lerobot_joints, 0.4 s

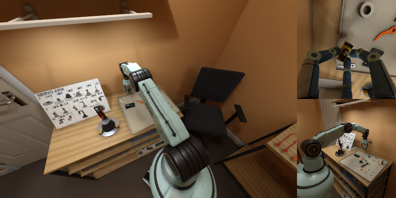R joints 21 65 43 2 67 -162, 636 -252 888, 0 -1 -100, -77 64 -1, 18, tips 0 -23 146, 11 8 145, -11 9 145. Torso joints 302. Base. Head -48 48. Camera 24 153 1553, 45 -50 -74, -74 -67 0
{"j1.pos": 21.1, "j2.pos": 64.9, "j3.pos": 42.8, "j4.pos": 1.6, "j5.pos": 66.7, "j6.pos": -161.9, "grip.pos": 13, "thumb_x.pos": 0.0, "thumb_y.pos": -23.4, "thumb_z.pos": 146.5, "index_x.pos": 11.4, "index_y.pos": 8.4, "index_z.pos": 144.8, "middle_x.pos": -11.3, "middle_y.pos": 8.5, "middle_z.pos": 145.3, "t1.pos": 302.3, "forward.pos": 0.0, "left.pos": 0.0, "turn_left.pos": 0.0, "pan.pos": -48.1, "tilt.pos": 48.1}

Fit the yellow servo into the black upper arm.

{"j1.pos": 20.9, "j2.pos": 64.9, "j3.pos": 42.8, "j4.pos": 1.4, "j5.pos": 66.7, "j6.pos": -161.7, "grip.pos": 3, "thumb_x.pos": 0.0, "thumb_y.pos": -15.8, "thumb_z.pos": 143.7, "index_x.pos": 7.2, "index_y.pos": 4.4, "index_z.pos": 142.3, "middle_x.pos": -6.2, "middle_y.pos": 3.2, "middle_z.pos": 142.4, "t1.pos": 302.2, "forward.pos": -19.9, "left.pos": -34.3, "turn_left.pos": 0.0, "pan.pos": -48.1, "tilt.pos": 48.1}
